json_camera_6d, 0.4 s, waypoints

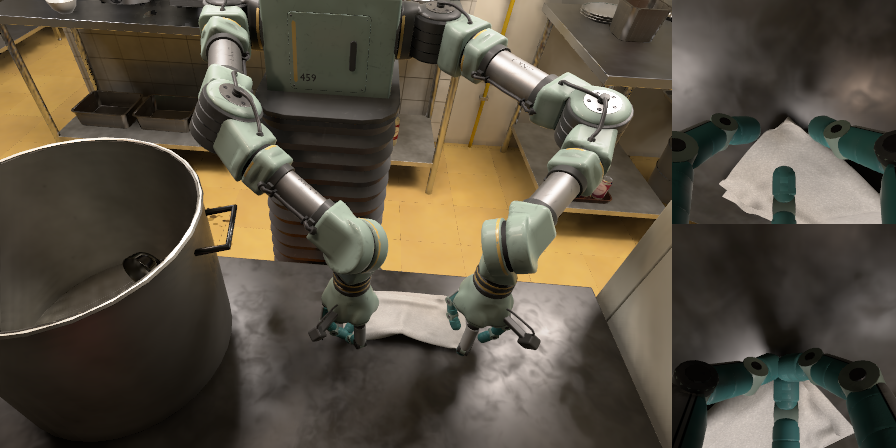R 21 200 764, -3 71 70, -40 -65 65, 0, tips 0 -10 143, 6 -1 141, -3 4 141. L 235 200 742, -3 72 69, -50 59 -63, 40, tips 0 28 146, 24 -14 146, -24 -14 146. Camera 693, 3 -72 -70
{"right": {"position": [0.021, 0.200, 0.764], "rotation": [-0.914, 0.266, -0.305, -0.404, -0.648, 0.646], "gripper": 0.000, "thumb": [0.000, -0.010, 0.143], "index": [0.006, -0.001, 0.141], "middle": [-0.003, 0.004, 0.141]}, "left": {"position": [0.235, 0.200, 0.742], "rotation": [0.866, 0.366, -0.341, -0.499, 0.590, -0.635], "gripper": 0.040, "thumb": [0.000, 0.028, 0.146], "index": [0.024, -0.014, 0.146], "middle": [-0.024, -0.014, 0.146]}}

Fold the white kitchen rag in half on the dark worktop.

{"right": {"position": [0.021, 0.200, 0.764], "rotation": [-0.915, 0.265, -0.305, -0.404, -0.648, 0.646], "gripper": 0.022, "thumb": [0.000, 0.012, 0.128], "index": [-0.019, -0.010, 0.120], "middle": [0.019, -0.011, 0.121]}, "left": {"position": [0.247, 0.154, 0.764], "rotation": [0.968, 0.190, -0.162, -0.248, 0.665, -0.704], "gripper": 0.038, "thumb": [0.000, 0.027, 0.147], "index": [0.023, -0.014, 0.147], "middle": [-0.023, -0.013, 0.147]}}
